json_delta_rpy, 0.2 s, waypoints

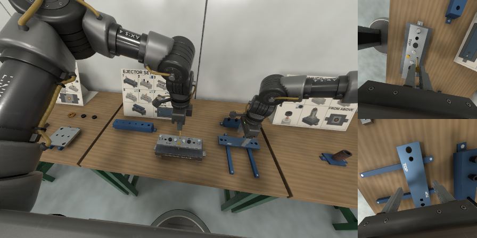R 519 -283 72, 0 0 -100, 100 -5 0, 76. L 466 31 188, 0 0 -100, 100 -5 0, 11. Base. Camera 131 7 578, 69 6 -72, 9 -100 0

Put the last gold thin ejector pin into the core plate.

{"right": {"position": {"x": -0.4, "y": -0.1, "z": 0.4}, "rotation": {"roll": -0.2, "pitch": 0.0, "yaw": 0.2}}, "left": {"position": {"x": -0.3, "y": -0.3, "z": -6.2}, "rotation": {"roll": 0.0, "pitch": 0.2, "yaw": -0.1}, "grip": 0.08}}
